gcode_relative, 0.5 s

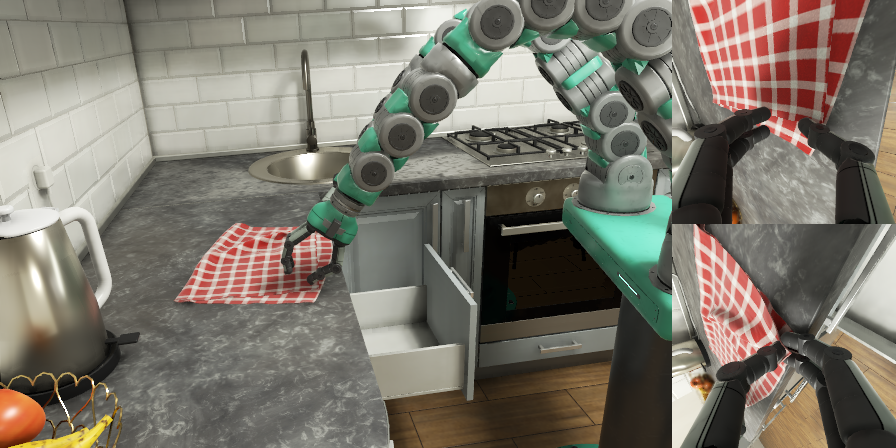R 756 -98 867, 54 40 -74, -59 -45 -67, 0, tips 0 -5 146, 12 5 146, -12 3 148. L 768 206 893, 57 3 -82, -82 -5 -57, 30, tips 0 24 146, 12 -23 146, -12 -23 147. Camera 598 1085 1324, 11 -93 -36, -99 -9 -6

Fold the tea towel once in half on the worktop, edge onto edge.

T2 G91 G1 X2.6 Y4.7 Z-12.0 A0.0 B0.0 C0.0 S30.2
